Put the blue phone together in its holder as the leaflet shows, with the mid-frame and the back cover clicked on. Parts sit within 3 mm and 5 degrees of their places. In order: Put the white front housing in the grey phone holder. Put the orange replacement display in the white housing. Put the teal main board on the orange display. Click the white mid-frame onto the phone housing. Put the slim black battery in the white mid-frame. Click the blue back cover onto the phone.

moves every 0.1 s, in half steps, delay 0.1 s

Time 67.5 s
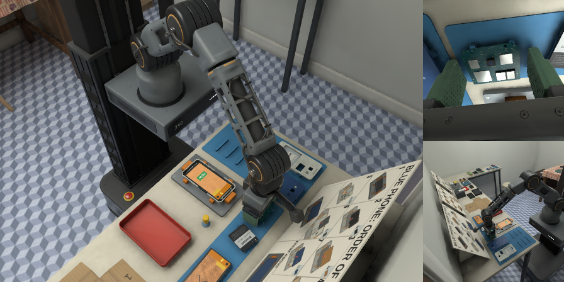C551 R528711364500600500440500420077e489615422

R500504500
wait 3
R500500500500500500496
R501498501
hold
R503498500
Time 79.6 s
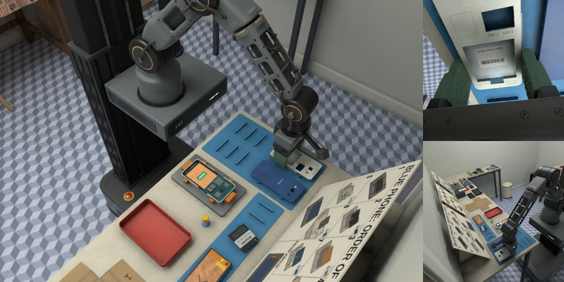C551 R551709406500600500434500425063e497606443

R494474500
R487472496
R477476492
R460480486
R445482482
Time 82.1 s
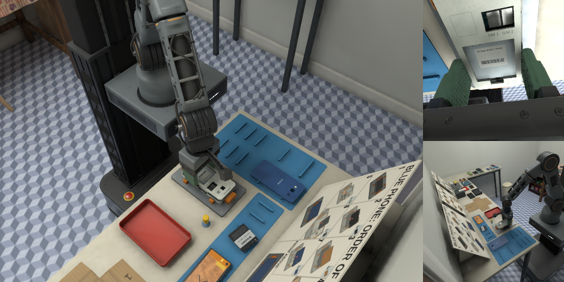C551 R491706388500600500435499424063e468596443

hold
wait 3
R500502500
hold
R500502500500502500500
R499502499
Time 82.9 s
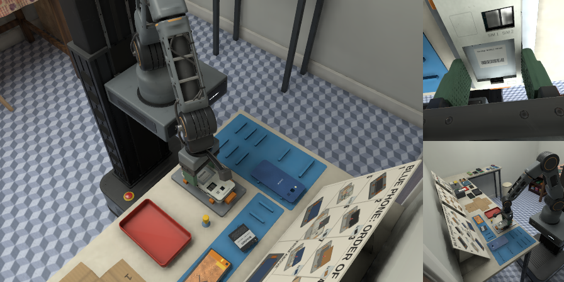C551 R491706388500600499435499424063e468596443

hold
hold
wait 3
R500502500
hold
hold
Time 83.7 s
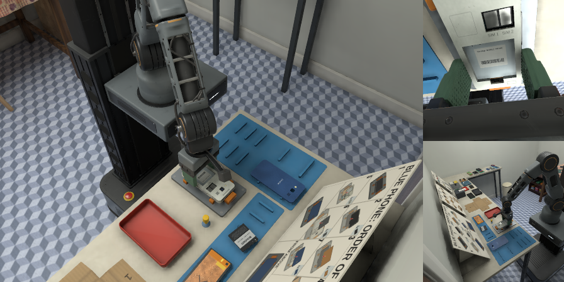C551 R490707388500600499434499425063e468596442

hold
hold
R500502500
hold
hold
R500502500
R501504501
hold
R500500500
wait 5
R500500500500498500500
hold
R500502500
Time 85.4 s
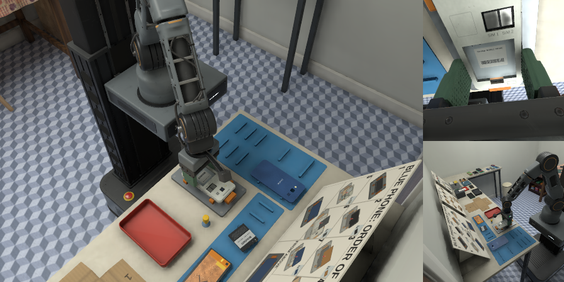C551 R490707388500600499435499424063e469596442

hold
R500504500
hold
R500506500
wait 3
R500504500
R500502500
R500500500
hold
R500498500
R500496500
hold
hold
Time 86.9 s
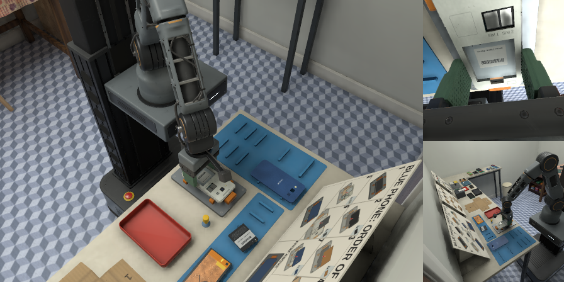C551 R490707388499600500435499424063e469596442

hold
hold
R500500500
hold
R500502500
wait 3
R500500500500500500514
R500500500500500500507
hold
hold
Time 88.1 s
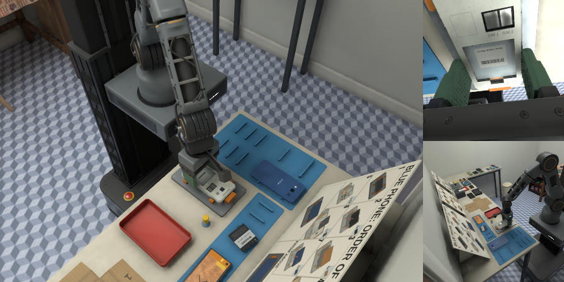C551 R490707388500600499435499424071e469596442

hold
hold
hold
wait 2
R501494499
R503486497
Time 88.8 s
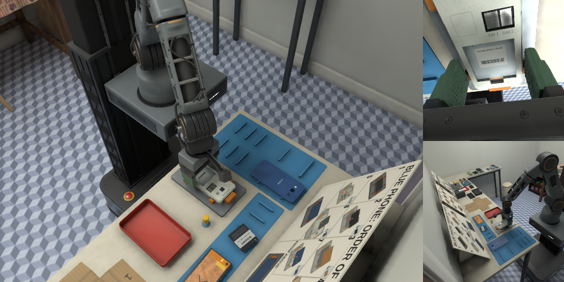C551 R490707388500600499435499424070e468596442

R506480494
R511478489
R520482477500502500500
R529486462500504500497
R541490447501506501500
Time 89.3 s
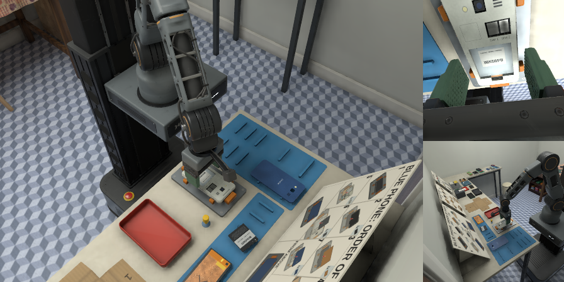C551 R495702383500600499434499425070e470596441

R548492437500508500500
R550496435500508500500
R550498435499508499500
R549502430499508499500
R543506428500510500496
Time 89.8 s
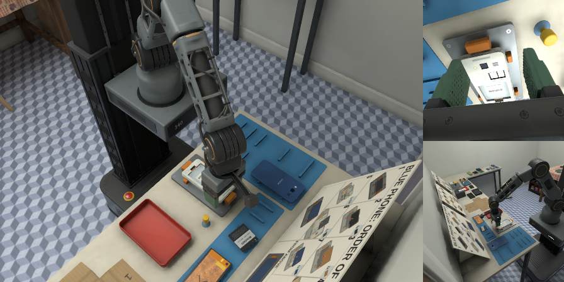C551 R506701367499600500429499430067e475603432

R536508429500510500500
R531510435499508499500
R525512443499508499500
R521514453499506499500
R514522466500504500500
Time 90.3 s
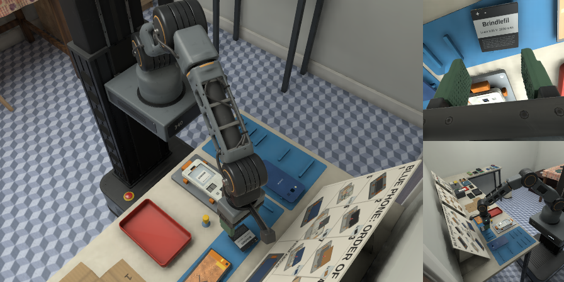C551 R515704349499600500423500436063e483617417

R510528476
R504526484
R503518491499500499500
R501508496
hold
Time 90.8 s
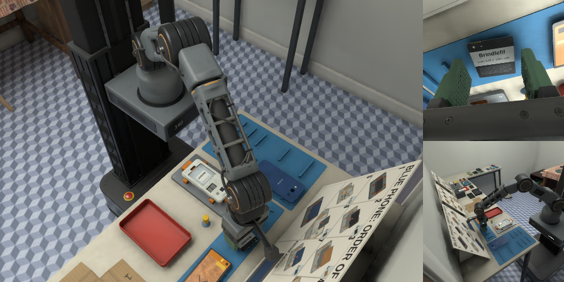C551 R517709345500600500423500437063e484622413

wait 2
R500500500
R501502499
R501504499
R500506500
R500506500
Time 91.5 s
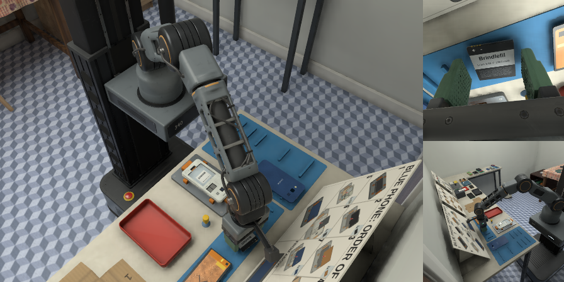C551 R517710344500600500423500437063e484623413

R500506500
R501504499
hold
R500500500
hold
hold
R500500500500500500495
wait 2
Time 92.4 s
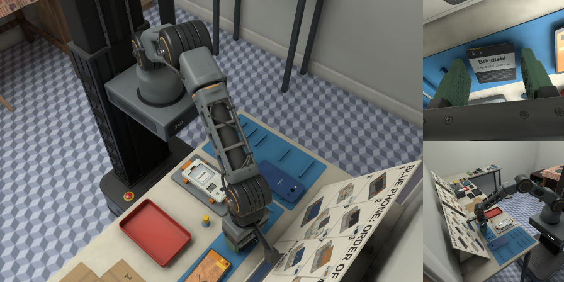C551 R517711344500600500423500437063e484623413

hold
hold
hold
R499500499500500500497
hold
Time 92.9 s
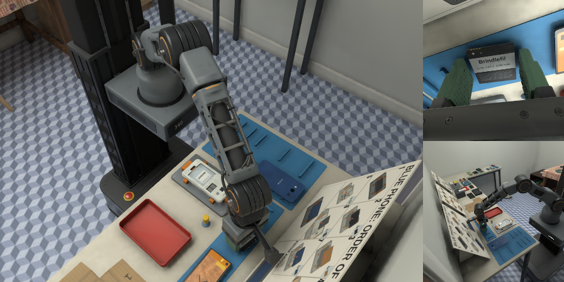C551 R517711344500600500423500437055e484623413

hold
hold
R500500500500500500495
hold
R500500500500500500495
hold
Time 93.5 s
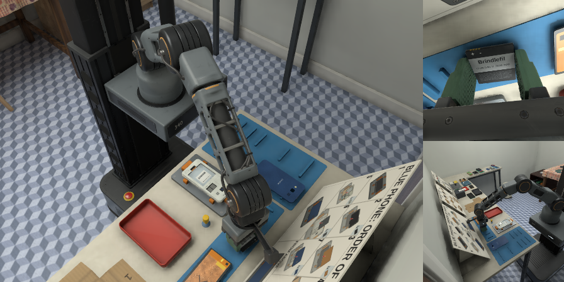C551 R517711344500600500423500437050e484623413

R500500500500500500495
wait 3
R499494501
R499486501
R497476503
R497468509
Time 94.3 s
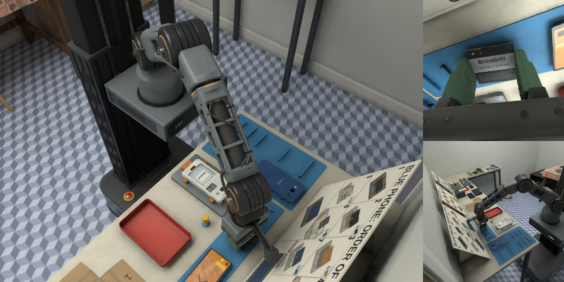C551 R517708344500600500423500437049e484622413

R495464526500498500500
R492464542500494500500
R485474555500492500500
R478486562501492501500
R471494570501492501500
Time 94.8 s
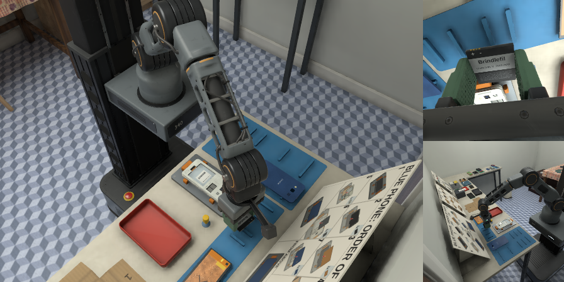C551 R513701356500600500426500433049e480611423

R465498572500492500500
R460496572500492500500
R457494570501492501500
R452498565501492501500
R451502558501492501500
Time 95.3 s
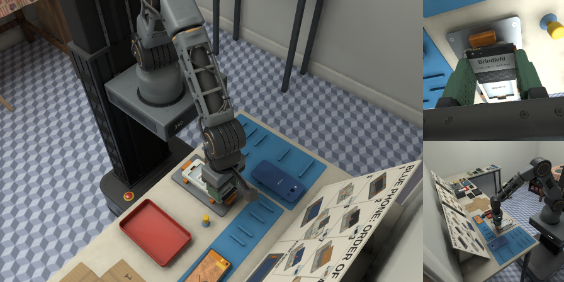C551 R503700375499600499431499427049e473600436

R455506551500492500500
R461508543500494500500
R466512534
R473516524
R483518514
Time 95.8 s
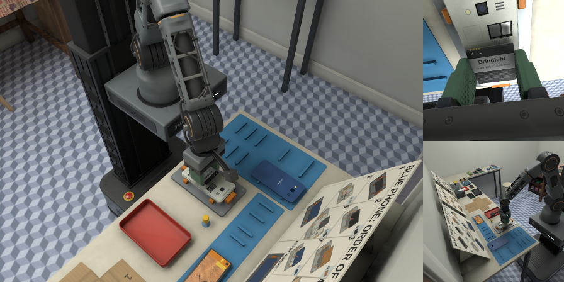C551 R493703385500600499434499424049e469596443

R489514509
R496508504500498500500
hold
hold
hold
hold
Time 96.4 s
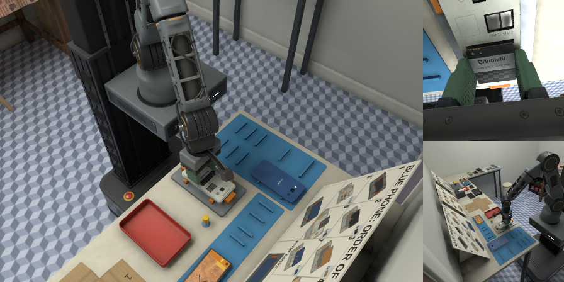C551 R491705387500600499435499424049e468596443

hold
R501502499
R501504499
hold
R500502500
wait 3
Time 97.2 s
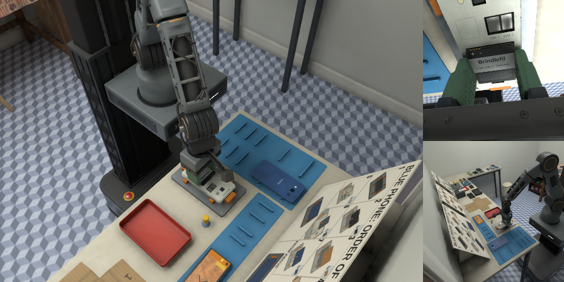C551 R492706387500600499435499424049e469596442

hold
R500502500
hold
R500502500
R500502500
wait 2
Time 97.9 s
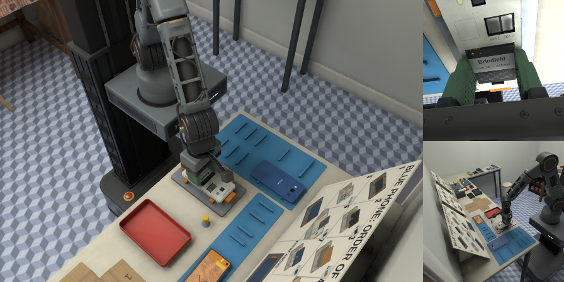C551 R492706387500600499435499424049e469596442

R500502500
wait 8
R500500500500500500515
R500500500500500500508
hold
hold
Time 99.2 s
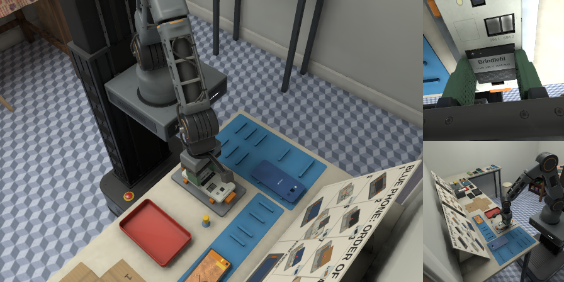C551 R492707387500600500435499424049e469596442

hold
hold
hold
hold
R501494499
R503486500
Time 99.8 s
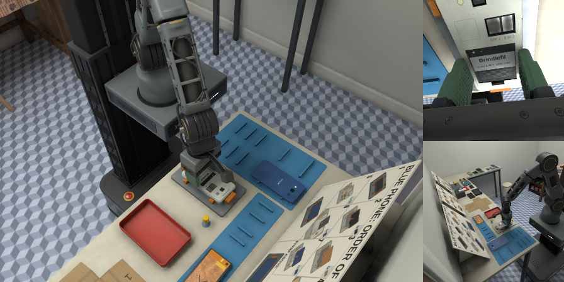C551 R492706387500600500435499424057e469596442

R508482500500500500503
R517484500500500500506
R537486500
R554490500500502500510
R568494499
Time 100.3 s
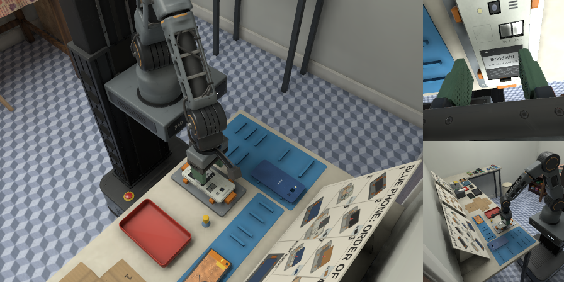C551 R499702387499600500435499424067e471596443

R572496498500500500505
R574498499
R575500501501502499504
R576504499
R575506498500500500504
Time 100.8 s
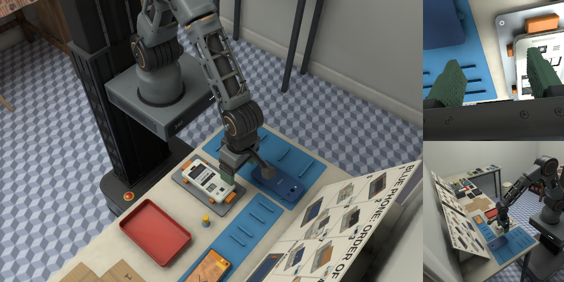C551 R519702386499600500434500425076e480600440

R572508498499500499500
R568508499
R559508499
R551510500500502500500
R538518498
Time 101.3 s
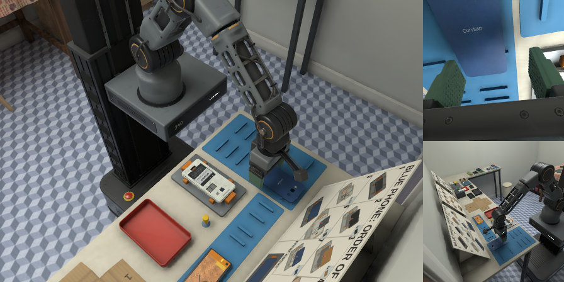C551 R536704386499600500433499425080e489605436

R527524498
R520522500
R511514500
R504508499
R501502499
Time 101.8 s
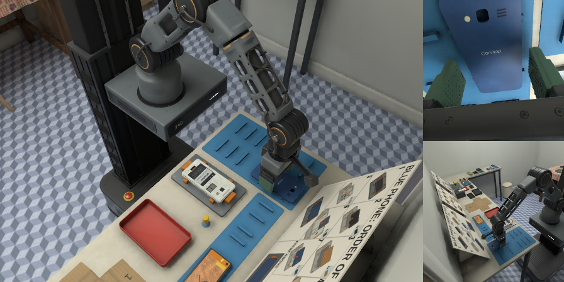C551 R541709386499600500433499426080e493609434

hold
hold
R500502500
R500504500
R500506500
R500506500
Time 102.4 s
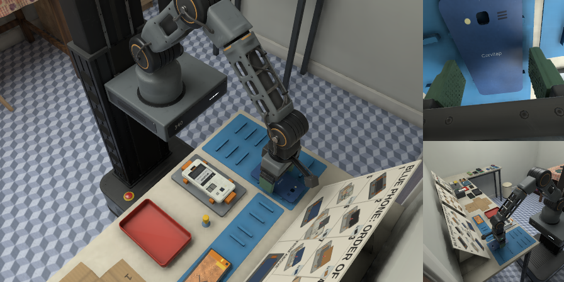C551 R541710386499600500433499426080e493609434

R500506500
R500508500
hold
hold
hold
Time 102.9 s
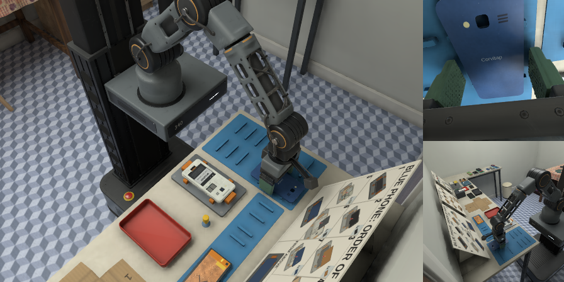C551 R541711386499600500433499426080e494610433

R500500500500500500493
hold
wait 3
R500500500500500500493
hold
R500500500500500500493
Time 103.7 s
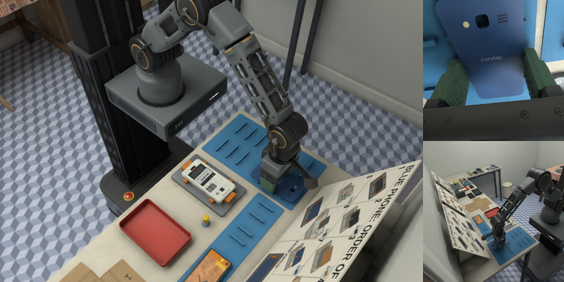C551 R541711386499600500433499426068e494610433

hold
hold
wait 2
R500494500
R497486500
R494476500
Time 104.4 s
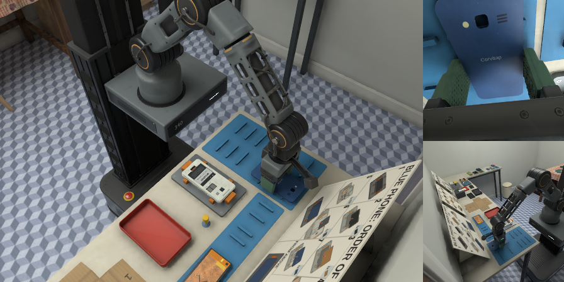C551 R541710386499600500433499426067e493609434

R490470499
R477468497
R460472498
R446478495
R438486495500498500500
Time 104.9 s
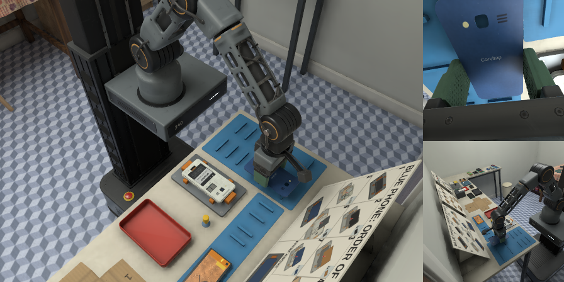C551 R535703385500600499433499426067e489605436

R431494496
R426498498
R424500498
R424500498
R426500498500498500500
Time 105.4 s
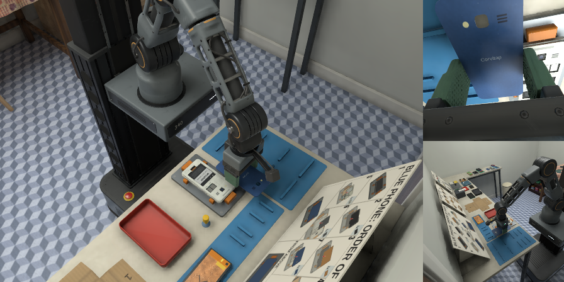C551 R513702384500600500434500425067e477599440

R432500498
R442500499
R449502500
R458510500
R467516499
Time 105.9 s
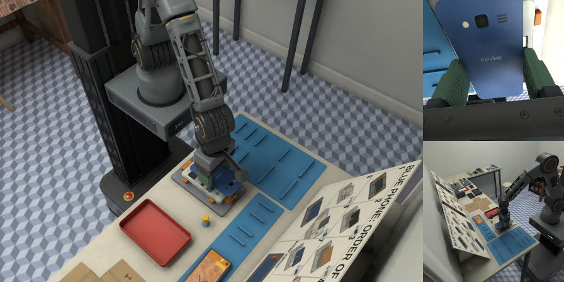C551 R499702384500600500435500424067e471597442

R479516496
R487512499
R494506500
hold
hold
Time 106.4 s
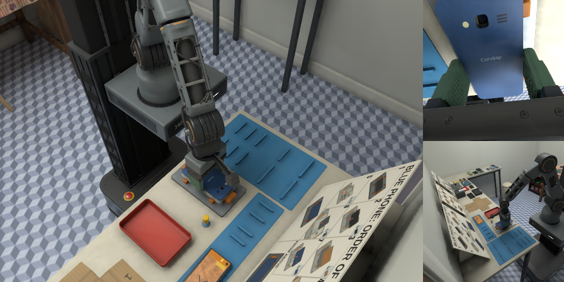C551 R495705384500600500435500424067e470597440

R500500500
hold
R500502500
hold
R500502500
R500502500
hold
R500502500
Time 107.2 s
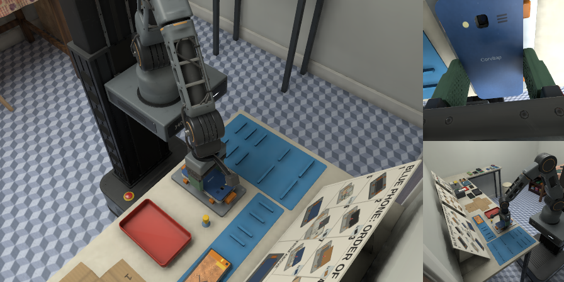C551 R495706384500600500435500424067e470597440

hold
hold
hold
R497500500
hold
hold
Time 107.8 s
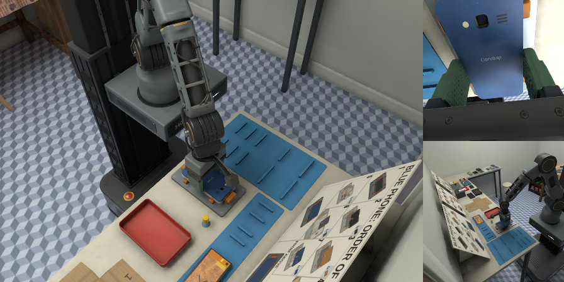C551 R494706384500600500435500424067e470597440

hold
R501502499
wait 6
R500502500
hold
hold
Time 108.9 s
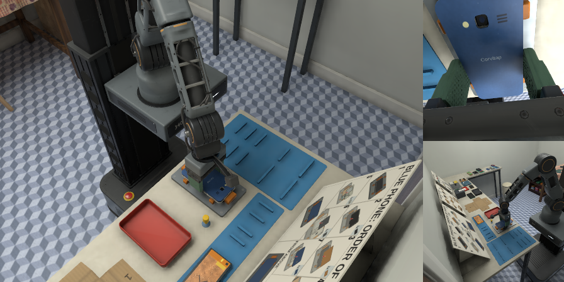C551 R495707384500600500435500424067e471598439

R499502501
hold
hold
R500502500
hold
R499502499
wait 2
R500502500
